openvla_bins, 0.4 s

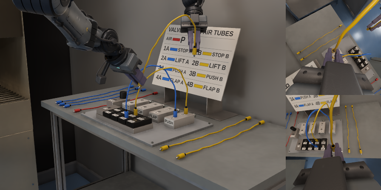R -10 -50 1156, 49 51 71, 75 16 -64, 13. L 187 -172 1289, -2 95 -31, -100 -1 6, 13. Base. Camera 472, -1 -97 -25

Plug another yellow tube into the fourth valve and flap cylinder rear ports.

128 128 128 128 128 128 1 128 128 128 128 128 128 0 68 189 131
